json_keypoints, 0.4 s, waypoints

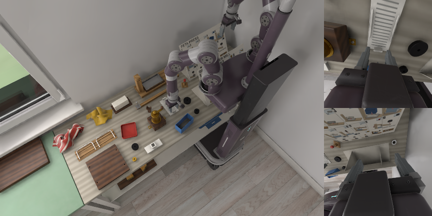R 351 -218 350, 0 0 -100, 0 -100 0, 94. L 213 348 56, 0 0 -100, -2 -100 0, 46. Base. Camera -407 756 1345, 45 -23 -86, -56 -83 -7
{"right": {"points": [351.4, -218.4, 470.2, 351.2, -161.4, 350.2, 351.3, -275.4, 350.2]}, "left": {"points": [212.9, 348.9, 176.4, 212.1, 315.4, 56.6, 213.3, 381.4, 56.3]}, "base": [0.0, 0.0, 0.000]}

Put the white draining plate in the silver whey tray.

{"right": {"points": [351.6, -218.5, 470.1, 351.4, -161.4, 350.2, 351.4, -275.4, 350.1]}, "left": {"points": [214.5, 346.0, 144.7, 213.4, 313.5, 24.6, 215.2, 379.5, 24.8]}, "base": [-0.1, 0.0, 0.000]}
